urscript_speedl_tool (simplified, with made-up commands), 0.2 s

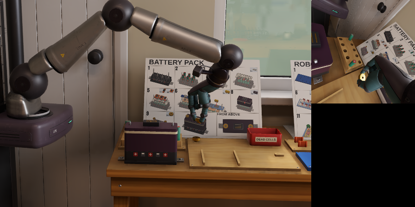R 140 374 1464, -1 100 0, -59 0 81, 10, tips 16 28 124, 16 60 125, 6 45 63, -10 43 56, -22 42 51. Base. Camera 475, 0 22 98, 100 -1 0

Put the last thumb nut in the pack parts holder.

speedl(in_tool([-0.178, 0.057, 0.108, 0.00, -0.01, 0.62]), a=5)
rq_move(255)
set_thumb([0.000, 0.000, 0.000])
set_index([0.000, 0.000, 0.000])
set_middle([0.000, 0.000, 0.000])
set_ring([0.000, 0.000, 0.000])
set_little([0.000, 0.000, 0.000])
set_base([0.000, 0.000, 0.00])
